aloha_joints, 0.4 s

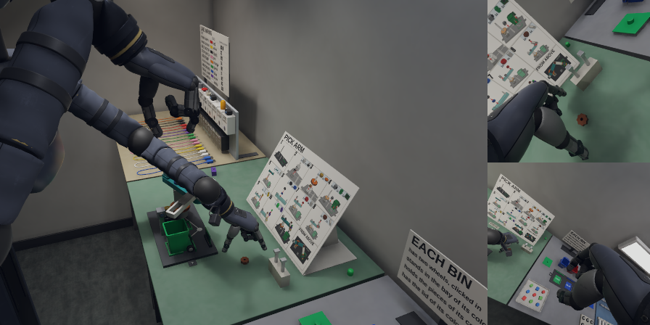R joints 94 69 -44 119 92 -103 37, 420 -301 557, 0 0 -100, 98 19 0, 23, tips 14 21 124, 15 74 125, 6 43 74, -10 40 66, -21 39 59. L joints 46 5 -71 68 13 -63 61, 594 -38 55, 0 0 -100, -100 10 0, 72, tips 15 12 123, 16 -106 124, 6 -44 75, -10 -41 66, -21 -39 60. Torso joints 819. Base. Camera 426 -872 788, 17 87 -47, 98 -18 1
[0.804, 0.095, -1.235, 1.186, 0.228, -1.103, 1.059, 0.75, 0.015, 0.012, 0.123, 0.016, -0.106, 0.124, 0.006, -0.044, 0.075, -0.010, -0.041, 0.066, -0.021, -0.039, 0.060, 1.634, 1.211, -0.767, 2.077, 1.610, -1.805, 0.649, 0.24, 0.014, 0.021, 0.124, 0.015, 0.074, 0.125, 0.006, 0.043, 0.074, -0.010, 0.040, 0.066, -0.021, 0.039, 0.059, 0.819, 0.000, 0.000, 0.000]

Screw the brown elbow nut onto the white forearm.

[0.805, 0.095, -1.235, 1.185, 0.228, -1.103, 1.059, 0.49, 0.015, -0.007, 0.124, 0.015, -0.089, 0.125, 0.006, -0.044, 0.074, -0.010, -0.040, 0.066, -0.021, -0.039, 0.059, 1.634, 1.211, -0.767, 2.077, 1.610, -1.805, 0.649, 0.24, 0.015, 0.021, 0.124, 0.015, 0.073, 0.125, 0.006, 0.044, 0.073, -0.010, 0.040, 0.066, -0.021, 0.039, 0.059, 0.819, 0.000, 0.000, 0.000]
